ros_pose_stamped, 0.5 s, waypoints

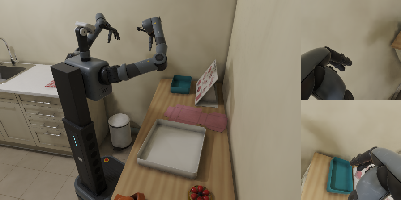R 585 -172 1321, 0 0 -100, 100 0 0, 96, tips 17 -13 122, 29 106 123, 6 107 125, -18 107 121. L 555 252 1322, 0 0 -100, -100 0 0, 96, tips 17 13 122, 29 -106 123, 6 -107 125, -18 -107 121. Base. Camera -751 -1131 1851, 68 51 -53, 59 -80 -3
right_pose: {position: {x: 0.5847, y: -0.1717, z: 1.3211}, orientation: {x: -0.707, y: -0.707, z: 0.001, w: 0.001}}
right_gripper: {position: 0.0960}
right_thumb: {thumb_x: 0.0168, thumb_y: -0.0126, thumb_z: 0.1220}
right_index: {index_x: 0.0291, index_y: 0.1059, index_z: 0.1235}
right_middle: {middle_x: 0.0056, middle_y: 0.1069, middle_z: 0.1246}
right_ring: {ring_x: -0.0180, ring_y: 0.1068, ring_z: 0.1211}
left_pose: {position: {x: 0.5551, y: 0.2517, z: 1.3224}, orientation: {x: 0.707, y: -0.707, z: -0.002, w: 0.002}}
left_gripper: {position: 0.0960}
left_thumb: {thumb_x: 0.0169, thumb_y: 0.0126, thumb_z: 0.1220}
left_index: {index_x: 0.0291, index_y: -0.1060, index_z: 0.1235}
left_middle: {middle_x: 0.0056, middle_y: -0.1069, middle_z: 0.1246}
left_ring: {ring_x: -0.0180, ring_y: -0.1070, ring_z: 0.1210}
base: {forward: 0.0000, left: 0.0000, turn_left: 0.000}

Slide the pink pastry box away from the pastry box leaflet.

right_pose: {position: {x: 0.5812, y: -0.1717, z: 1.3228}, orientation: {x: -0.707, y: -0.707, z: 0.000, w: 0.000}}
left_pose: {position: {x: 0.5515, y: 0.2516, z: 1.3241}, orientation: {x: 0.707, y: -0.707, z: -0.001, w: 0.000}}
base: {forward: 0.0402, left: 0.0000, turn_left: 0.003}
